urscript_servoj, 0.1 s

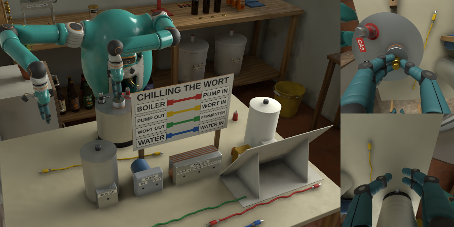R joints 79 98 -79 105 -78 77 18, 391 -453 973, 0 0 -100, -100 -9 0, 21, tips 0 -20 146, 12 19 147, -12 18 146. L joints 106 14 -72 74 -83 92 75, 407 -129 1026, 0 0 -100, 99 -11 0, 8, tips 0 13 146, 12 -13 146, -12 -11 147. Torso joints 487. Base. Camera 1815 -509 1877, -76 35 -55, 40 91 2
servoj([1.3777, 1.7149, -1.3832, 1.8241, -1.3676, 1.3450, 0.3068]) # right
rq_move(212) # right
set_thumb([0.000, -0.020, 0.146]) # right
set_index([0.012, 0.019, 0.147]) # right
set_middle([-0.012, 0.018, 0.146]) # right
servoj([1.8486, 0.2424, -1.2568, 1.2901, -1.4455, 1.6095, 1.3170]) # left
rq_move(238) # left
set_thumb([0.000, 0.013, 0.146]) # left
set_index([0.012, -0.013, 0.146]) # left
set_middle([-0.012, -0.011, 0.147]) # left
set_torso([0.487])
set_base([0.000, 0.000, 0.0000])

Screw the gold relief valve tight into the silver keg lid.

set_thumb([0.000, -0.020, 0.145]) # right
servoj([1.8430, 0.2353, -1.2462, 1.2856, -1.4598, 1.6204, 0.8545]) # left
rq_move(255) # left
set_thumb([0.000, 0.000, 0.140]) # left
set_index([0.012, -0.002, 0.142]) # left
set_middle([-0.012, -0.001, 0.143]) # left
